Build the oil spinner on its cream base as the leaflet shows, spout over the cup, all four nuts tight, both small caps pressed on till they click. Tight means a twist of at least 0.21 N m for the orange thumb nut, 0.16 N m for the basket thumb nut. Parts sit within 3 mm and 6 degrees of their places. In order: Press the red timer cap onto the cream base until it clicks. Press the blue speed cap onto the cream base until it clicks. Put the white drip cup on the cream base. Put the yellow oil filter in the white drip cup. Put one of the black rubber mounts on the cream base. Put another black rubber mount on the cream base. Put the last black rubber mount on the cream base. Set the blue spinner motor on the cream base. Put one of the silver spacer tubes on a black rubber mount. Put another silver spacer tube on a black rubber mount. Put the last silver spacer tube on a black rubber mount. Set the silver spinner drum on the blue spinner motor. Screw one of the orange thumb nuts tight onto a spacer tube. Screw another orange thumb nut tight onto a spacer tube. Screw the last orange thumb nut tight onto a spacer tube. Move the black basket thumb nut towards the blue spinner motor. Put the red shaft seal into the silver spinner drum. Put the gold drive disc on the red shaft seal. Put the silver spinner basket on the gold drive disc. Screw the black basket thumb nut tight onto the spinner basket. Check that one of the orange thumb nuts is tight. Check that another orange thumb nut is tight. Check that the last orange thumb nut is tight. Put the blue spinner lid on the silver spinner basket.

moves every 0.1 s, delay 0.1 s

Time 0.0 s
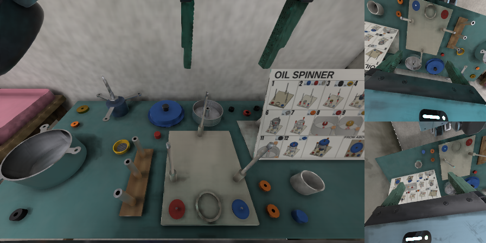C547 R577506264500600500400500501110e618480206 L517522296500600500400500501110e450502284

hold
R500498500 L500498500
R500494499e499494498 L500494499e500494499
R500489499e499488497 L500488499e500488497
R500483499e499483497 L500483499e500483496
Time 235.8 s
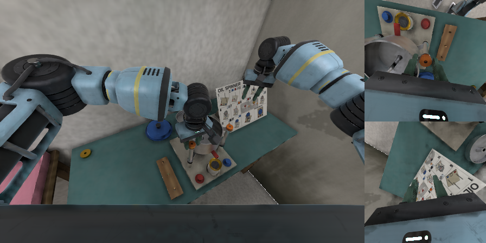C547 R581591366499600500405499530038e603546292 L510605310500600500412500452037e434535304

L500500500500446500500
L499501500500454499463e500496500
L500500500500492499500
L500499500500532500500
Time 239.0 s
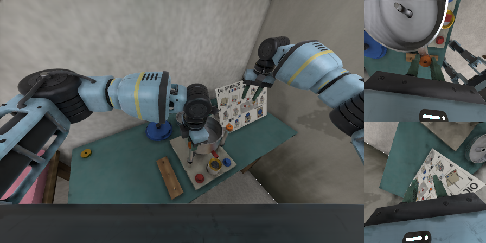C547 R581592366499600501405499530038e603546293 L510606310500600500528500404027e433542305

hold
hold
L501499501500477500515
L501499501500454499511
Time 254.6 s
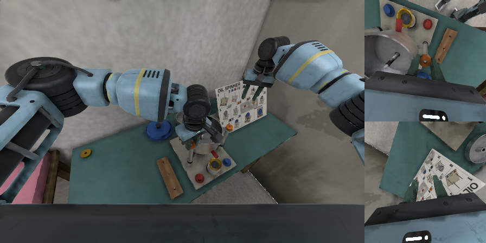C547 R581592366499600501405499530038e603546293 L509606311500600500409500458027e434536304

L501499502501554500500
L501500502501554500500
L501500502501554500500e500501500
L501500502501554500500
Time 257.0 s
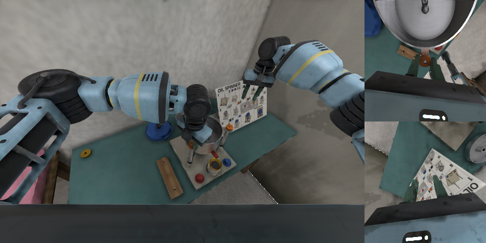C547 R581591366499600500405499530038e603546292 L510606310500600500575500434027e433542304

hold
hold
L500500500500499500515
L500500500500499500511
hold
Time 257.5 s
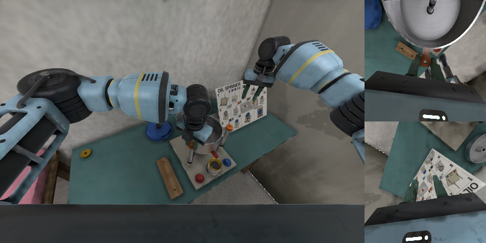C547 R581591366499600501405499530038e603546292 L510606310500600500578500438032e433542304

hold
hold
hold
R495489496 L499494500
R489479489500499499500 L498487501500498501500
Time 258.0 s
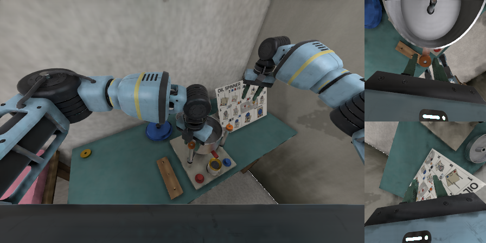C547 R581591366499600501405499530038e603546292 L510606310500600500579500438038e433542304

R480475477500498499500 L495479504498490502500
R471478466499498500500 L491476508496480503500
R466482462499498500500 L486480513495475503500
R463486462500498500500e509494494 L482486517494473502511
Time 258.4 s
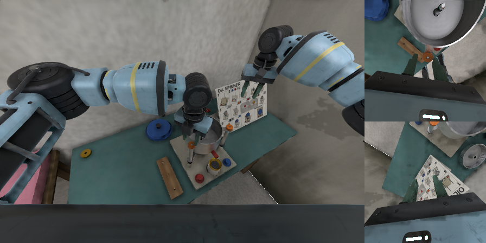C547 R572582357500600501404500528038e607543290 L507598312498600497587500451038e432538304

R463490461500498500500e508488494 L479490519493472502500
R464491460499498501500e504488496 L478492520493472501500
R464494459498498501500e500494499 L479495520494472500500
R463496459499498501500 L480497520494472500500
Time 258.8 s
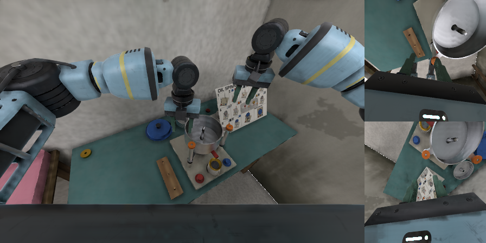C547 R557577340500600501403500525038e610540288 L499593320499599486600500491049e427537304

R463497459499498500500e494492504 L482499517494476500500
R463495460499498500500e491484504 L485498515495480499500e488500498
R464496459499498500500e488487506 L489499511497486499500
R464496459499498501500e484492508 L493499506499491499500
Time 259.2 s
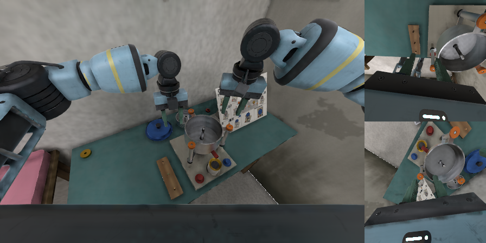C547 R541575322501600501402500522038e608536289 L491592328506597478596500529049e420538303

R465499460499498501500e481495510 L497502502499496500500
R465498460499498500500
R465498459499498500500
R464497460500498501500
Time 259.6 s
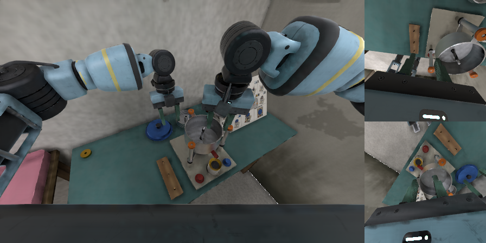C547 R525574305501600500402501519038e599532293 L490592330508597477593500536049e419538302

R467498465500498501500
R473499472499498500500
R482500481
R489500489
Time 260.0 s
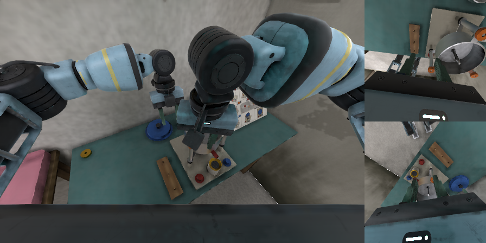C547 R511573290500600500401500516038e586529298 L490592330508597477593500536049e419538303

R495499495
hold
hold
hold
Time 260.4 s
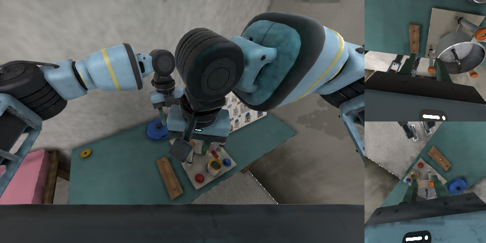C547 R508572287500600500401500516038e583528299 L490592330508597477593500536049e419538302

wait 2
B502498499
B505494497
B509490495
B513485493
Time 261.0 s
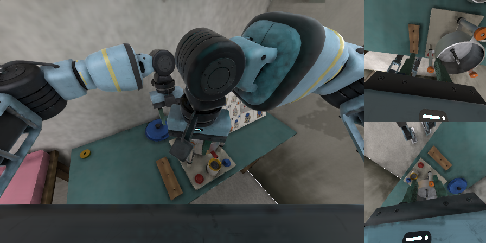C547 R508572287500600500401500516038e584528299 L490592330509597477593500536049e419538303

B517481491
R501501501 L501500501 B520478489
B522475488
B524471486
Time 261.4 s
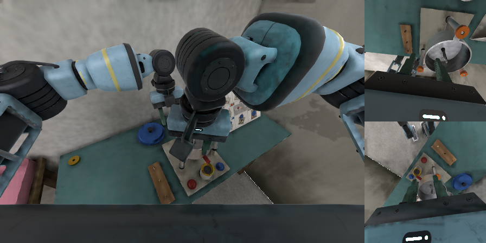C547 R508573287500600500401500516038e583528299 L490592330508597477593500536049e419538303

B527469485
B529467484
B531465483
B532463482
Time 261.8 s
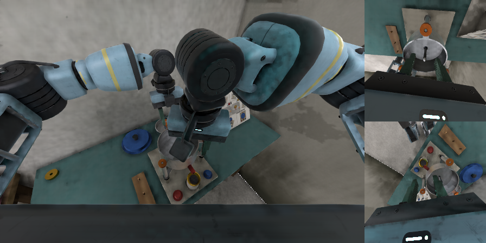C547 R508573287500600500401500516038e583528299 L490592330508597477593500536049e419538303

B532462481
B533462481
B533462482
B532463482
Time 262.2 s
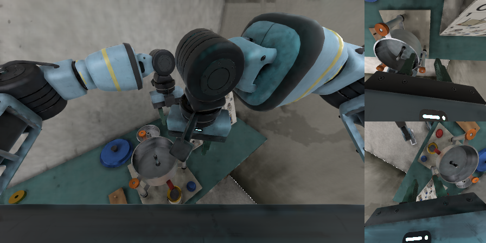C547 R508573287500600500401500516038e583528299 L490592330508597477593500536049e419538303

B531464482
B530465483
B529467484
B526470486
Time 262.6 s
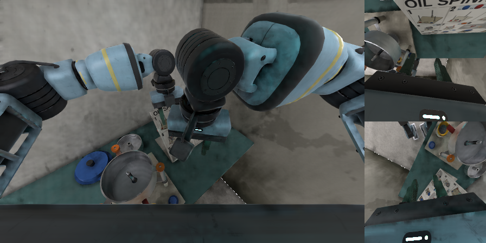C547 R508573287500600500401500516038e583528298 L490592330508597477593500536049e419538302

B524473487
B521476488
B518479490
B515483492
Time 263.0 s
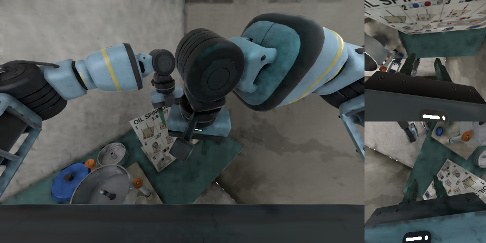C547 R508573287500600500401500516038e583528298 L490592330508597477593501536049e419538302

B512487493
B508491495
B504495498
hold
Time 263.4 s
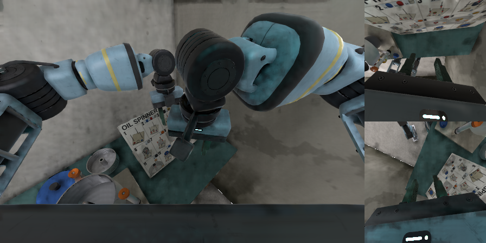C547 R508573287500600500401500516038e583528298 L489592330508597477593501536049e419538302

hold
hold
hold
hold
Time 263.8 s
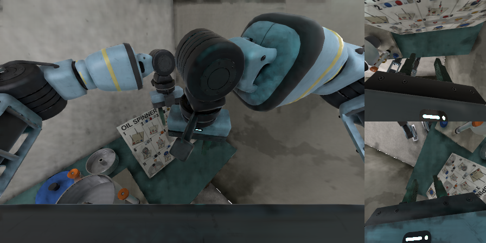C547 R508573287500600500401500516038e583528299 L490592330508597477593500536049e419538303

hold
hold
L499488501499494499500
L497476503497486498500
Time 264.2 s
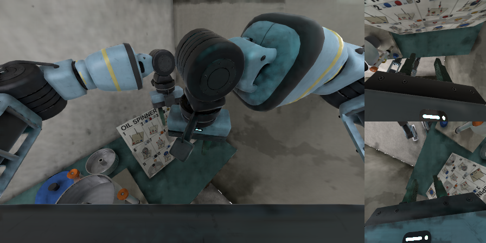C547 R508573287500600500401500516038e583528299 L490592330508597477593500536049e419538302

L490468511496479497500
L482467519495475497500
L474473527495473496500e483490494
L469483533495472495500e482495494
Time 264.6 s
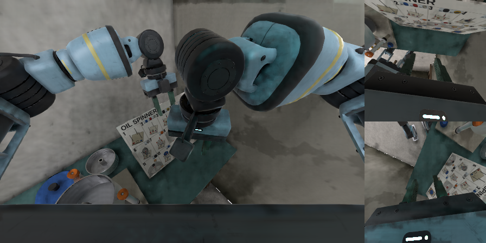C547 R508573287500600500401500516038e583528299 L485579335519595476579500561049e414534301

L468496536495472494500e483504495
L469505536496473494500e485509495
L469517535497473494500e485514496
L472525534498472494500e484517495
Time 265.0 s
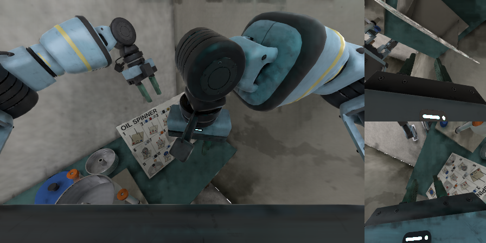C547 R508572287500600500401500516038e583528298 L472576350536591481547500588049e407534298

L475533531499472494500e484521495
L479536528500473494500e483522493
L481540524501473493500e481523491
L483545520501472493500e479524489
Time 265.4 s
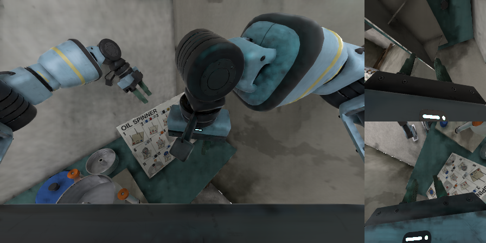C547 R508573287500600500401500516038e583528299 L461589364550587497506500600049e400543296

L487544518502472494500
L491546515502473494500
L494546512503473494500
L495549508504473494500e489518490
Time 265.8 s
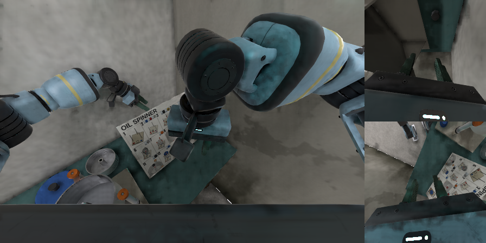C547 R508573287500600500401500516038e583528298 L455609373555581521465500593049e392554292

L499551505504478495500
L500551502503484497500
L502549500501491498500
L501542500
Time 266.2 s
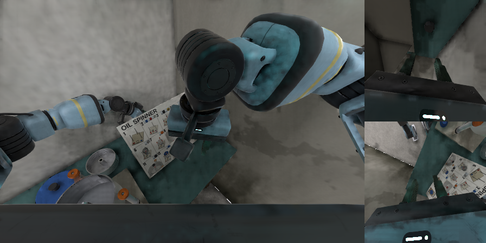C547 R508573287500600500401500516038e583528299 L453631376550576542436500576049e391563289

L501531500
L500520500e507510501
L500510499
L501505499
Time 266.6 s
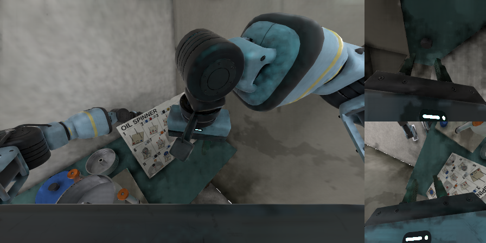C547 R508573287500600500401500516038e583528298 L453645376549575543434501575049e395571289

hold
hold
hold
L502507501
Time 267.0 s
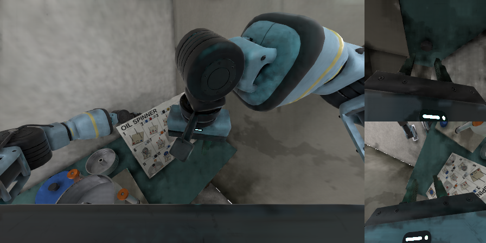C547 R508573287500600500401500516038e583528298 L454646375549576543434500575049e395572289

L504514501501500501500
L504519501
L503519501
L502516500
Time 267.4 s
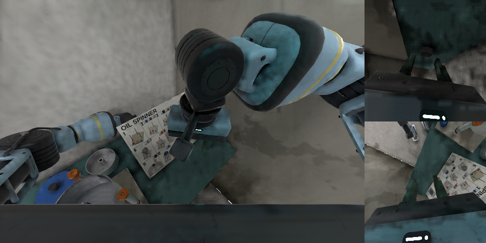C547 R508573287500600500401500516038e583528298 L455653376549576544434499575049e398575289

L501509500
L499504500
L500502500
hold
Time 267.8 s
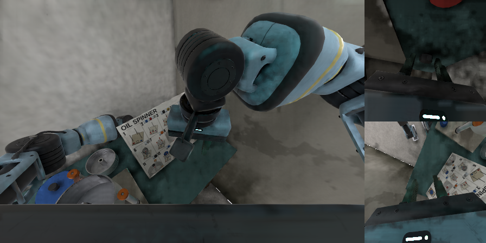C547 R508573287500600500401500516038e583528299 L455656376549576544434499575049e401579289

L500500500500500500460
L500500500500500500460
L500500500500500500460
L500500500500500500466
hold
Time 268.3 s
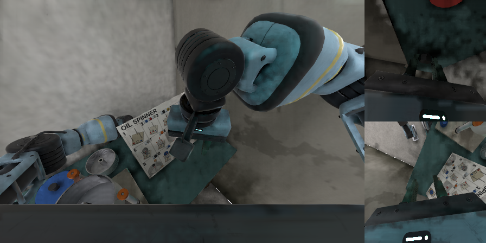C547 R508573287500600500401500516038e583528299 L455656376549576544434499575033e401579289

hold
R500492500 L500487500
R500482501 L500473499499501499500
R499472500 L500458499e483470502
R500467499 L500451498e481463502
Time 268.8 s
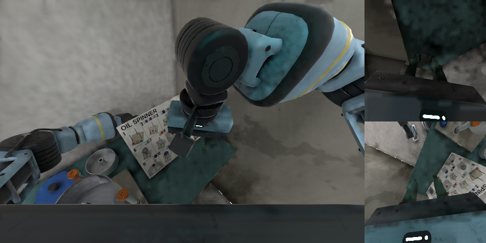C547 R508569287500600500401500516038e583526298 L455650376549575543434500575033e398575289

R501468500 L500445500500500500500
R501474500e500479493 L501446500
R500482500e502481493 L500446501
R500489500e504486494 L500446500500499500500
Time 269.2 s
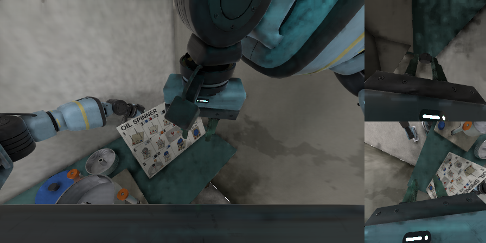C547 R508555287500600500401500516038e582518296 L455628375549575543434500575033e390560289

R500495500e502491496 L504446497500498500500
L508447493500497500500
L515450487500497500500
L521454482500496500500e497469496
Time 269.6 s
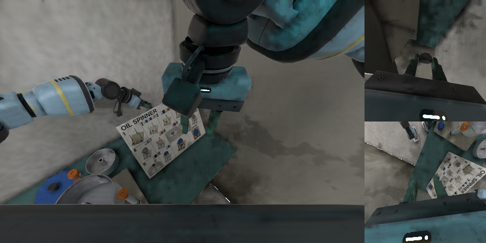C547 R508552287500600500401500516038e583514294 L457604374548575545432500573033e386547288

L528462477499496500500
R501500500 L533470472499497500500
L536480468500497500500
L538486467500496500500
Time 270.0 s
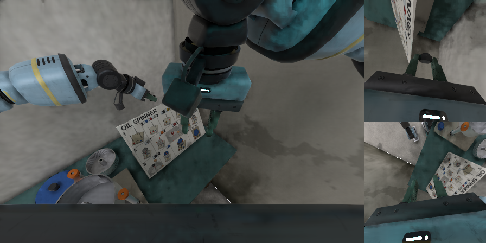C547 R508553287500600500401500516038e583514294 L468587364545576547428500569033e386535287

L540496467500496500500
L541505467500497499500e520494512
L540514467499497499500
L538519469499496500500
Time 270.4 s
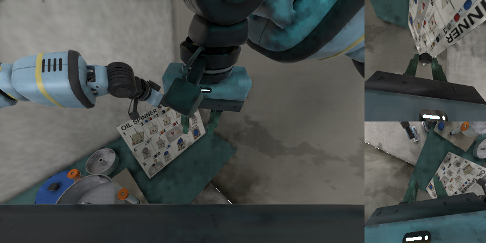C547 R508553287500600500401500516038e583514294 L485585349543575550424500565033e392530291

L536527470500496500500
L534532472500496499500
L531537475500496499500e532524516
L527540478500497500500e532527514
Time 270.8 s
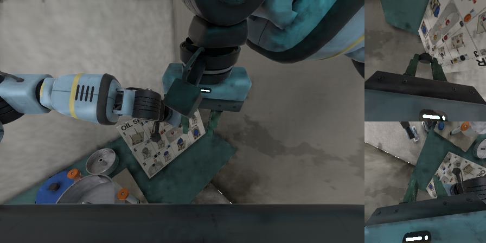C547 R508553287500600500401500516038e583514294 L501596336540576552420500560033e405537298

R500500500500500501500 L523544481500497500500e530532510
L519547484500496500500e527536507
L515548486500496500500e524537503
L512551488500496500500e521540500
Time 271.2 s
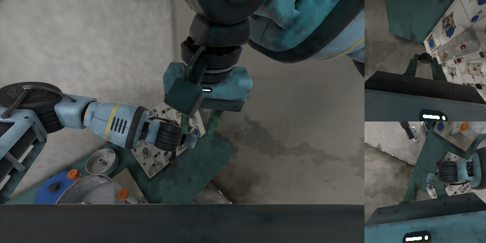C547 R508552287499600500401499516038e583514294 L512615327537575554417500556033e418550302

L509550492500497500500e519538497
L507552494500497500500e516538494
L504548496500497500500e514535492
L503543497500497500500e512530491
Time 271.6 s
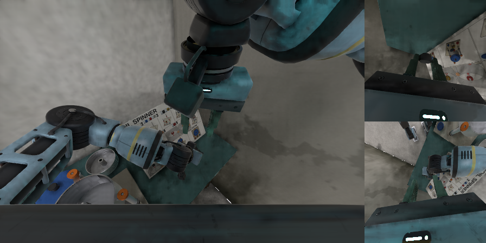C547 R508552287499600500401499516038e583514294 L516637323534576556414500551033e426567301

L501533498e508522493
L501523499500499500500e505515495
L500513500e503508497
L500505500
